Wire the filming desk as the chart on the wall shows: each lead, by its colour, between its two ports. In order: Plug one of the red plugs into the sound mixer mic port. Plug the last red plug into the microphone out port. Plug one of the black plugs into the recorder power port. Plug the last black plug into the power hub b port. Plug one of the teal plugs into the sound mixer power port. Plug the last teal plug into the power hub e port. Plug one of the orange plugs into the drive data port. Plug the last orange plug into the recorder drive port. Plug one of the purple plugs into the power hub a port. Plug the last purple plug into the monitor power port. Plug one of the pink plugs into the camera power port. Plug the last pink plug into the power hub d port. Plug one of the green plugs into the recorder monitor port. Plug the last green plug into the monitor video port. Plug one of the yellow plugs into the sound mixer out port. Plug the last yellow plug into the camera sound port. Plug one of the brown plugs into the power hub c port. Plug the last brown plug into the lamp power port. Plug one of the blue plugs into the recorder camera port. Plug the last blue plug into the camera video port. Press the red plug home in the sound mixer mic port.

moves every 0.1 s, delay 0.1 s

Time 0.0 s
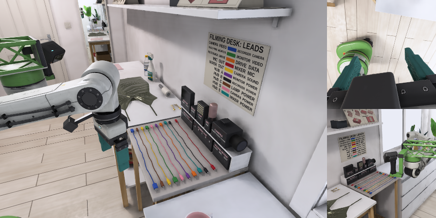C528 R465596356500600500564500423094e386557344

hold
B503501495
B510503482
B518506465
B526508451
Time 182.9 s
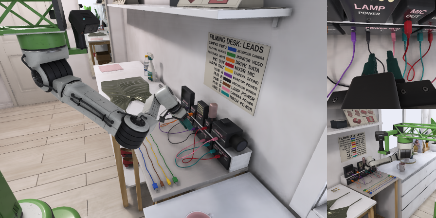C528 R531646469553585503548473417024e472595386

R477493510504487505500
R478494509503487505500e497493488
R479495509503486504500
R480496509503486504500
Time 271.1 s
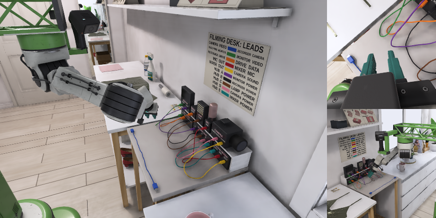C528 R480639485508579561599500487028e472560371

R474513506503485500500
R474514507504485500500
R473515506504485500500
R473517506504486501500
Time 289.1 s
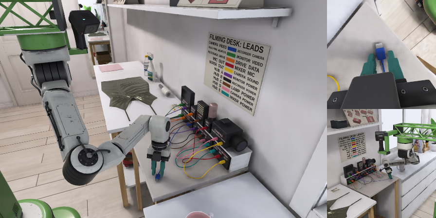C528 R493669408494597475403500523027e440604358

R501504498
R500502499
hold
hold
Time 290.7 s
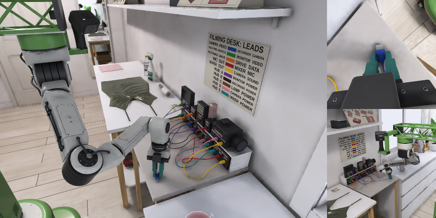C528 R493669408495597475402500520018e440603358

R501487507500488500500
R500489509500486500500
R499492511500485500500
R499495512500485500500
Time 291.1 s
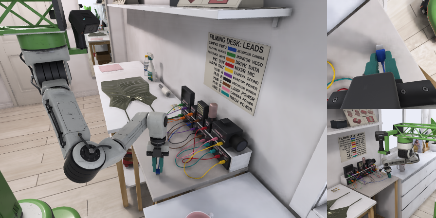C528 R493664411500597474400500500018e443599357

R499496511500485500500
R498497511500485500500
R498497511500485500500e508491500
R498498512500485500500
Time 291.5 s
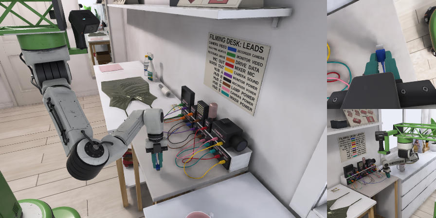C528 R492663416506597475403500478018e446596358

R498498511500485500500
R498497512501484500500
R499496512501484500500
R498496512500485500500
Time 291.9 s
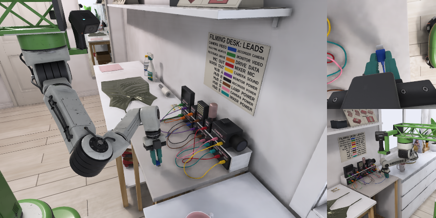C528 R492662421512597477410500456018e449593358

R498495512500485500500e509490503
R499494513500485500500
R500492514500485500500
R500490515500485500500
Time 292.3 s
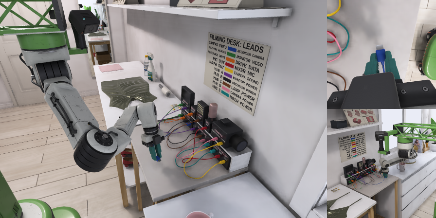C528 R491659427517597480423500437018e453589359

R501489516500485500500
R502488516500485500500
R504487516500485500500e513486506
R505487515500485500500
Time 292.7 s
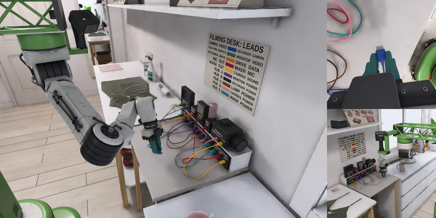C528 R493654434521597484439500421018e458585362

R506486514500485500500
R507486513500485501500
R510486511500484500500
R513487508500484500500
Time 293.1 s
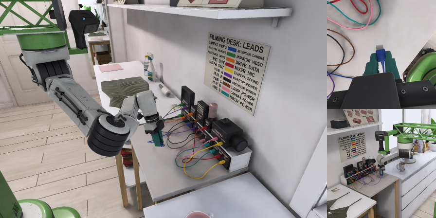C528 R496649439524597489459500409018e462579363

R516485505500485500500e505480499
R520484503501485500500
R525483502501484500500
R529483501500485500500
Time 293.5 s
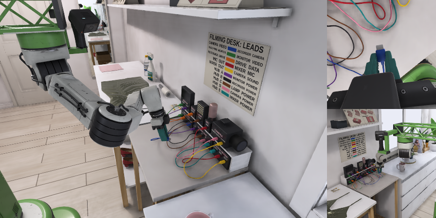C528 R505642441525597495481500402018e464571363

R532482501500485500500e507478503
R534486501500485500500
R535491501500485500500
R537495500500485499500e507491508
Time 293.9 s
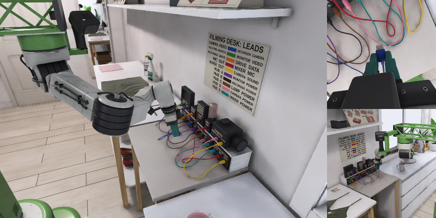C528 R519636441525597501503500400018e467563365

R538500500500485499500
R540505500500485499500
R540509500500486500500
R539509502500488500500e513502518
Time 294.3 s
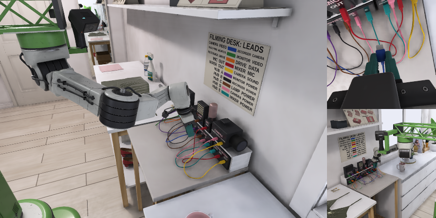C528 R536638441525597506525500403018e471563370

R537509504500491499500
R533509507500494499500
R527507508500496500500
R519504507
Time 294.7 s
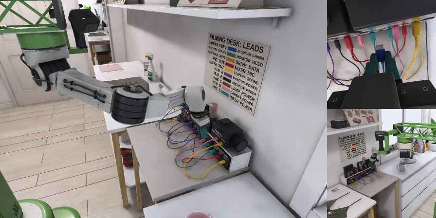C528 R550642444524597509535500406018e477565379

R512502505
hold
hold
hold
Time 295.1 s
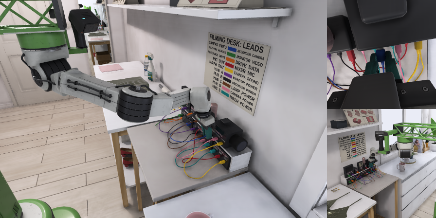C528 R554643445524597509535500406018e478566382

R500499500
Re501495500
R500499501
R500498502
R501498502
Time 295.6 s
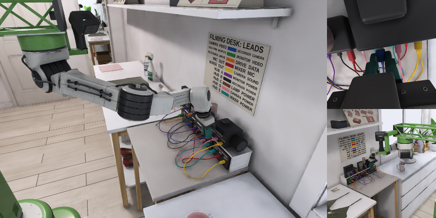C528 R554643445524597509535500406018e479565382

hold
hold
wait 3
R500500501
hold
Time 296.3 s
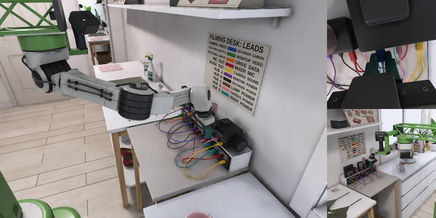C528 R554642446524597509535500406018e479565383

R501500501
R502499501
R503499501
R504499501
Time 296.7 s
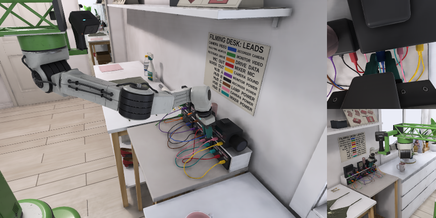C528 R554642446524597509535500406018e480565383

R504500501
R505500502
R506500503
R506500503
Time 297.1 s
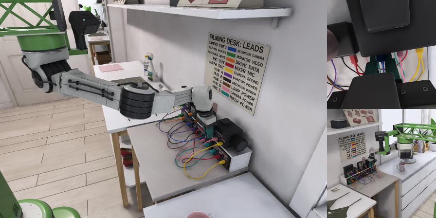C528 R556642446523597509535500406018e480565385

R506500503
hold
R504499502
hold
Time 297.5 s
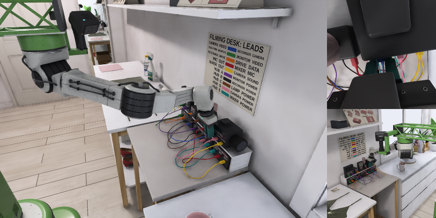C528 R556642446523597509535500406018e481565385

hold
R502499501
R501499501
R500499500
R499499500
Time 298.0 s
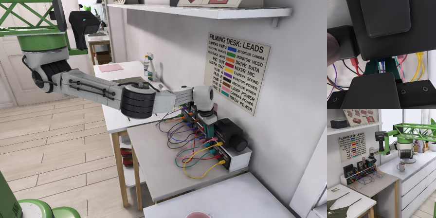C528 R556642446523597509535500406018e480565385

hold
hold
R499499500500500500514
R499500501500500500509
hold
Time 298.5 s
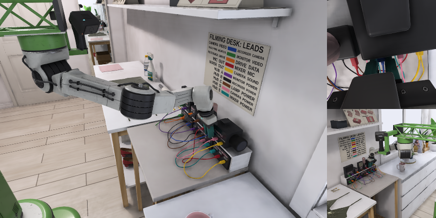C528 R556642446524597509535500406018e480565385

hold
hold
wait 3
R498495499
R497490499
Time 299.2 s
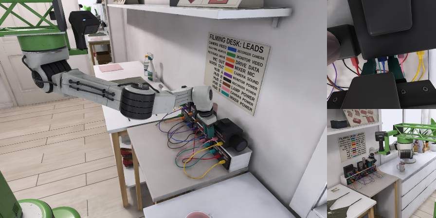C528 R556642447524597509535500406027e480565384

R495485498501500499500
R493483495501500497503
R493485488502500495500
R493490483503500492497e483497472
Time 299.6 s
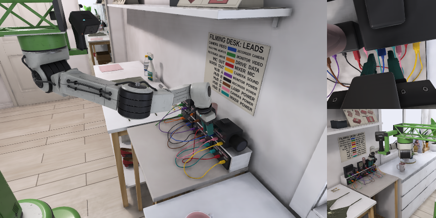C528 R554636445527596510535500406027e477562378

R493494477504500490500
R494497474504500489500
R495502473504500490500
R495506473504500490500e473515471
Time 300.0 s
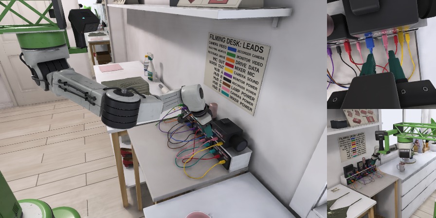C528 R551634435541590515535500406028e466566365

R496511474504500491500
R498515478503500493500
R500517487502500495500
R504518495501500496500
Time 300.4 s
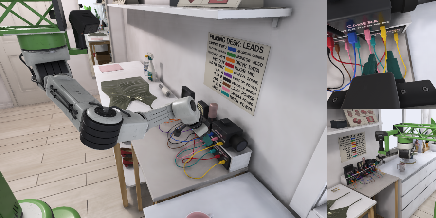C528 R549639425551584519535500406024e457574357

R510520501501500498500
R514521504501500499500
R516521507
R515521507e511511515
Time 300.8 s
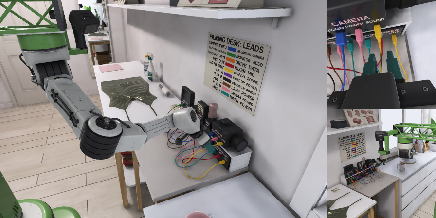C528 R554648426553582520535500406024e459581361

R513520506
R511517504
R507512503
R504507501
